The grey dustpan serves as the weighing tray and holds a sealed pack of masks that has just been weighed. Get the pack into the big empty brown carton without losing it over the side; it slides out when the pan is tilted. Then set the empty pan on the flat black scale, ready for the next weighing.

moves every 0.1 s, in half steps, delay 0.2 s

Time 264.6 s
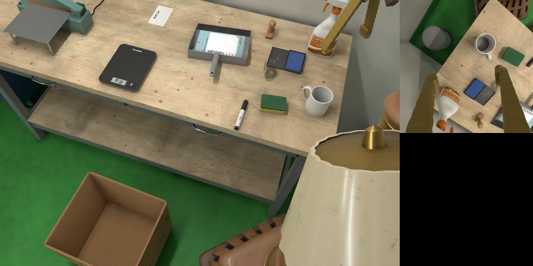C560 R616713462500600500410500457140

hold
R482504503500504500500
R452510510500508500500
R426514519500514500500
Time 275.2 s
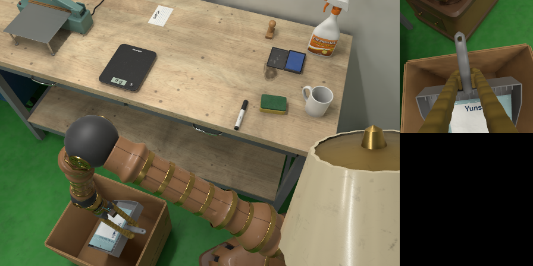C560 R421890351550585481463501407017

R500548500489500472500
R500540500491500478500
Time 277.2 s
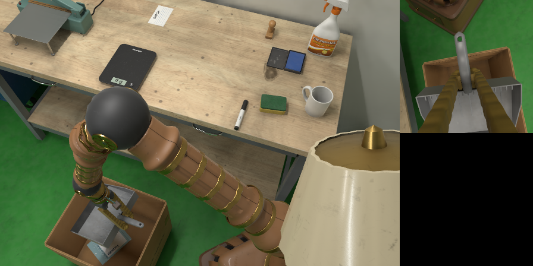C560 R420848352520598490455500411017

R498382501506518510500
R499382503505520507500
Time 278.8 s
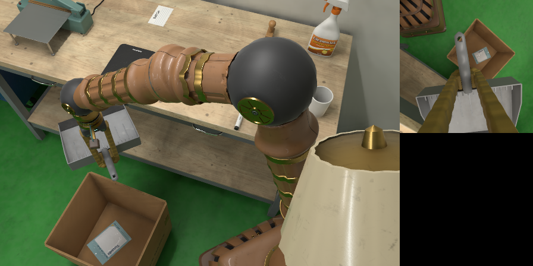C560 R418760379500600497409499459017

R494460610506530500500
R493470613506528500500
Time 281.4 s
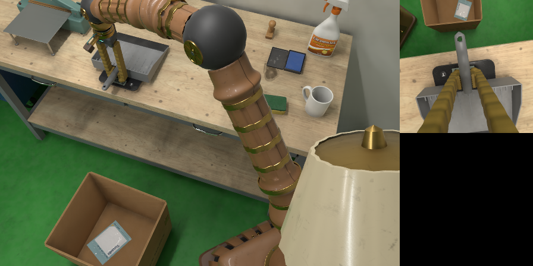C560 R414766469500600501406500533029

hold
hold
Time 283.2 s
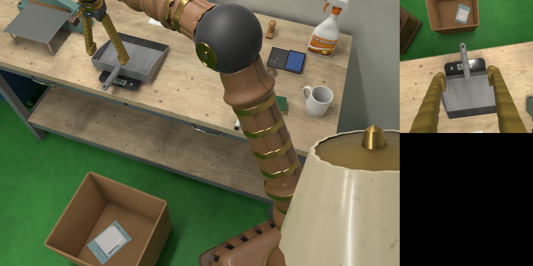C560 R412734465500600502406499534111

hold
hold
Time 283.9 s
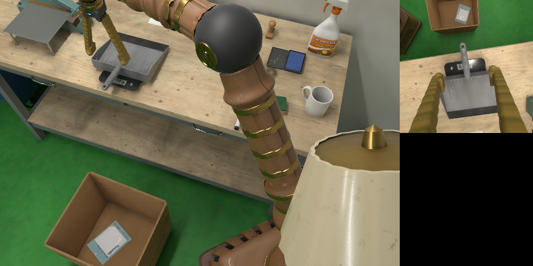C560 R412734465500600502406499534112

done
